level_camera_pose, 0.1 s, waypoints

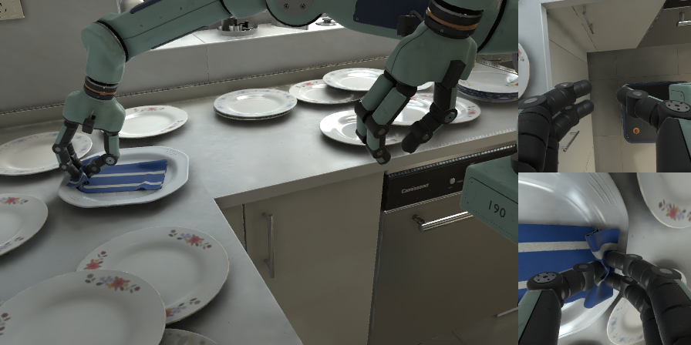R -382 432 872, -39 92 4, -92 -39 -7, 0, tips 0 -11 176, 15 11 177, -15 11 177. L 185 279 615, -18 95 27, 93 7 36, 31, tips 0 27 177, 15 -26 178, -15 -26 178. Camera 475, -2 46 89, 100 4 0
R404608468461592504408461493000t500500500i500500500m500500500 L546570404482595527593507536031t500500500i500500500m500500500

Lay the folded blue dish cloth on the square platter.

R404607468462592504408462493029t500485501i500514501m500513501 L546570404482595527593507536032i500500501m500499500
